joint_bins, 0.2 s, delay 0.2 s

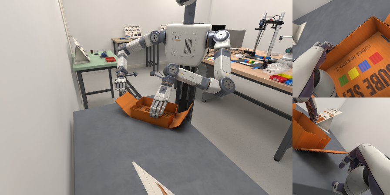R joints -3 70 -27 115 5 -1 53, 501 -262 897, 50 32 -80, 67 44 60, 19, tips 15 23 124, 15 70 125, 6 44 74, -10 40 66, -21 39 60. L joints 46 16 -56 101 19 -93 56, 560 22 900, -4 0 -100, -100 2 4, 96, tips 15 38 105, 21 -130 107, 4 -130 108, -12 -131 104, -31 -125 83. Torso joints 712. Camera 1233 313 1367, -77 -43 -47, -48 88 -1

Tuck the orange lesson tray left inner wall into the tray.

170 123 88 124 136 128 124 50 128 128 128 128 128 128 128 128 128 128 128 128 128 128 128 128 128 128 128 128 128 128 255 128 128 128 128 128 128 128 128 128 128 128 128 128 128 128 128
